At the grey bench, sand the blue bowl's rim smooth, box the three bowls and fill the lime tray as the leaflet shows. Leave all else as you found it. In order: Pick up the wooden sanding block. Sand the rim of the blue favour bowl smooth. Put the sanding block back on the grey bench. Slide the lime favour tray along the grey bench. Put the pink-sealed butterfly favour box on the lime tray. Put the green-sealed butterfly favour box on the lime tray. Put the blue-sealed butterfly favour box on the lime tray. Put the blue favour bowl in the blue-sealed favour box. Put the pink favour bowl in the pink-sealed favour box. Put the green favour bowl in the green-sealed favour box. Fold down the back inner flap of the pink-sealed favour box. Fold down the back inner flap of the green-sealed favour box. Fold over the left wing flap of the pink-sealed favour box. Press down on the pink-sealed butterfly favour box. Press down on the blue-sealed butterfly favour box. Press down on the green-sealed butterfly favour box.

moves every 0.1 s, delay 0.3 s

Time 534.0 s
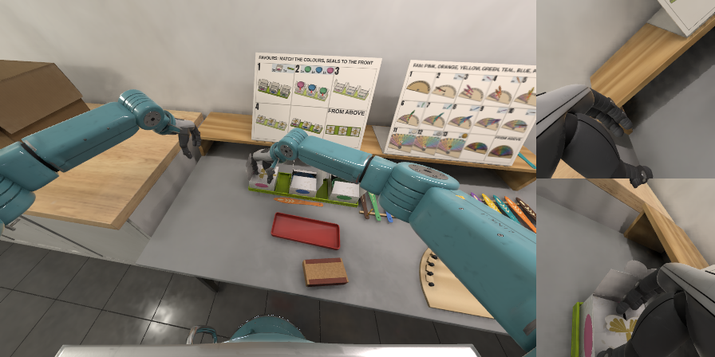C549 R496623363495600499432497574058t515507624i521569625m504591625e568566299 L436599372500600500489500401051t515487624i521420625m504420625e394553286 E500548

R500479500500500499500
R500460500500500497500t499500500
R496452500t499498501 L500499500
R493457501500500498500e497475507
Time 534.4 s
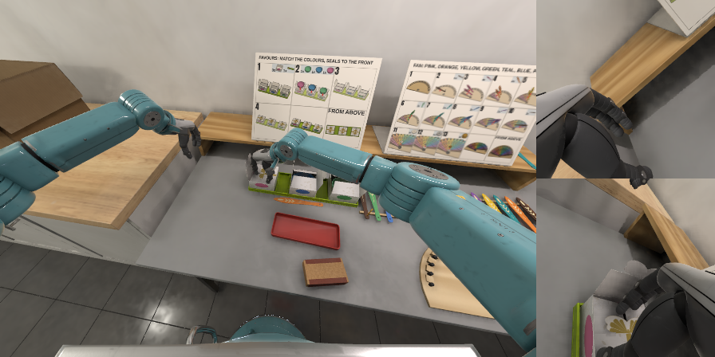C549 R496623363495600499432497574055t516510624i521568625m504591625e568566299 L436599372500600500489500401051t515487624i521420625m504420625e394553286 E500548

R494474501
hold
hold
R496500501
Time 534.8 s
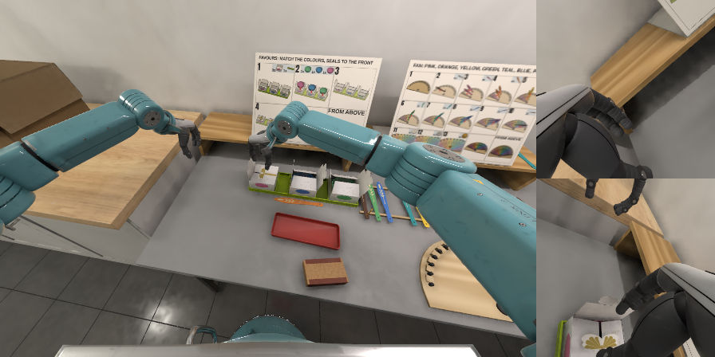C549 R494604364498600500432499574056t516508624i521568625m504591625e569557301 L436599372500600500489500401051t515487624i521420625m504420625e394553286 E500548

R478501505500501500500
R461505509
R465520508501501500500
R483534503501501500500e477510496
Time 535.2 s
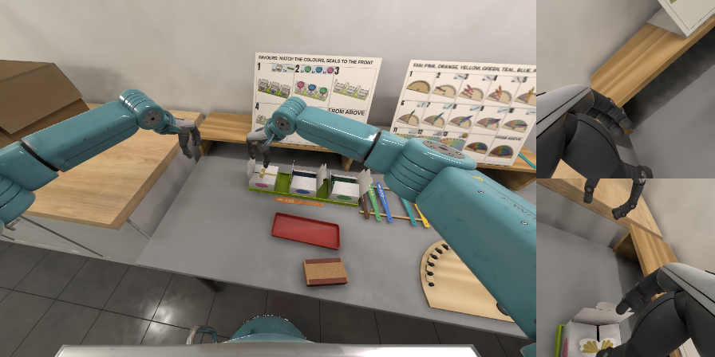C549 R492603364498600500433499574056t516508625i521568625m504591625e568555302 L436599372500600500489500401051t515487624i521420625m504420625e393553286 E500548

R510531498e508511498
R529519495e532510499
R534515494e538510498
R529516493e530510496
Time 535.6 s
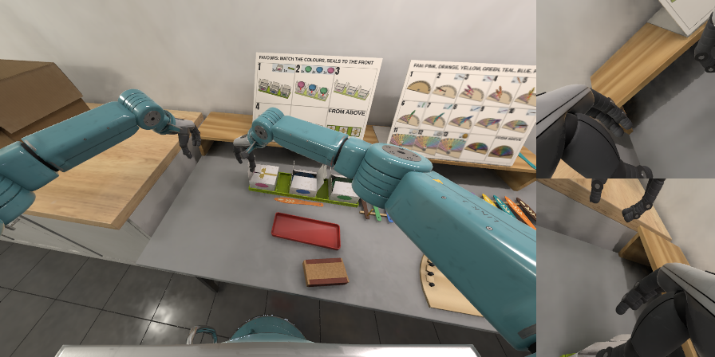C549 R481611366498600500433499575056t516508625i521568625m504591625e553557301 L436599372500600500489500401051t515487624i521420625m504420625e394553286 E500548

R519519496e518510496
R511519498
R505513499
R502501500
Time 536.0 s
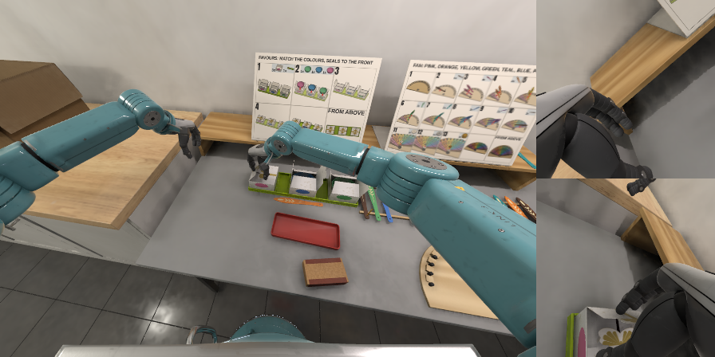C549 R494619364498600500434498575056t516508625i521568625m504591625e566562300 L436599372500600500489500401051t515487624i521420625m504420625e394553286 E500548

R503482499t499500500
R506463498
R516456496
R527461493
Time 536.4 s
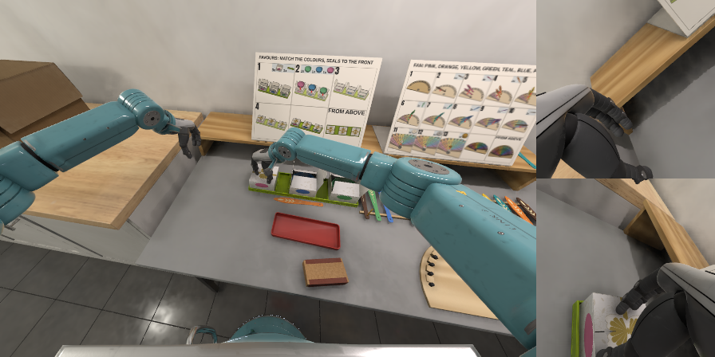C549 R496622363498600500434499575056t516508625i521568625m504591625e568564299 L436599372500600500489500401051t515487624i521420625m504420625e394553286 E500548

R537473491e539485494
R543483489
R547492487499499500500
R548497487
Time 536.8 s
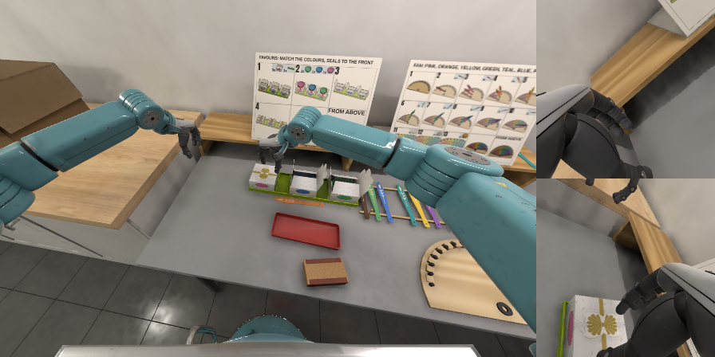C549 R504606361498600501434498575056t515508625i521568625m504591625e578557300 L436599372500600500489500401051t515487624i521420625m504420625e394553286 E500548

R549500488
R548500488
R548500488e536496475
R545501488e532494476
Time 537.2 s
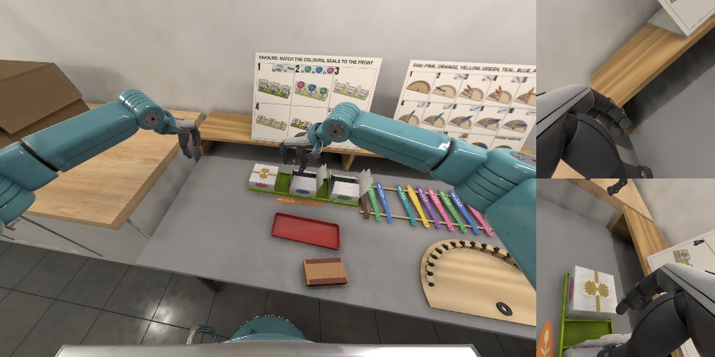C549 R524603356498600500433498574056t515508625i521568625m504591625e596555294 L436599372500600500489500401051t515487624i521420625m504420625e394553286 E500548

R529501492
hold
R500500500
hold
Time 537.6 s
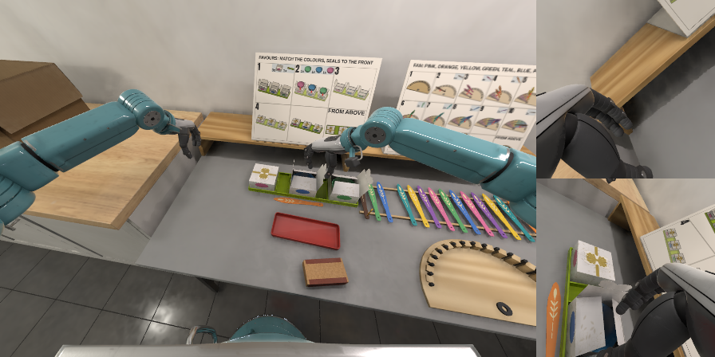C549 R543603351498600500433498574056t515508625i521568625m504591625e611553284 L436599372500600500489500401051t515487624i521420625m504420625e394553286 E500548

hold
R500518500500499505500
R500533502499499510500
R500533507499500509500
